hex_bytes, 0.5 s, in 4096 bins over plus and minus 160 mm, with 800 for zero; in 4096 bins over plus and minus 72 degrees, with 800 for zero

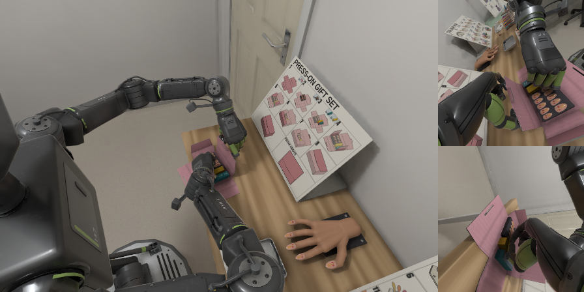R -35 729 486, 46 81 36, -50 -10 86, 0, tips 17 41 104, 20 51 105, 7 45 63, -10 43 56, -22 42 51. L 23 675 537, 1 100 0, -45 1 89, 29, tips 16 -16 107, 16 -77 108, 7 -43 75, -10 -40 67, -21 -39 59. Base. Camera 1548, -1 77 64, 100 2 0

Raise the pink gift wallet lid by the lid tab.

800800800800800800FFF8008008008008008008008008008008008008008008009248097EA800800800B18800800800800800800800800800800800800800800800800800800
